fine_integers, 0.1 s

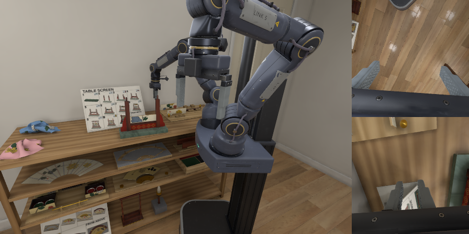R 448 -458 193, 2 -6 -100, -38 92 -7, 26. L 259 459 415, 0 0 -100, -71 71 0, 110. Base. Camera 327 864 544, -3 -93 -36, -100 2 3
44828,-45779,19280,-6032,30690,-1000,2571,25875,45905,41541,12017,-29011,5,11000,0,0,0

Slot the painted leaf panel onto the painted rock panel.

42729,-50933,17302,-6134,30654,-1301,2571,25865,45899,41552,12022,-29022,-15,11000,4,1,1
